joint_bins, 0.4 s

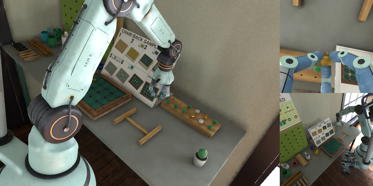R joints 18 16 105 5 48 -80, 429 -140 107, 1 0 -100, 51 86 0, 14, tips 0 -15 146, 13 7 146, -14 8 146. Torso joints 155. Base. Camera -320 -393 678, 73 35 -59, 50 -86 12

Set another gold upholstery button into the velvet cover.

94 103 169 120 111 162 0 128 128 128 128 128 128 128 128 128 128 128 128 128
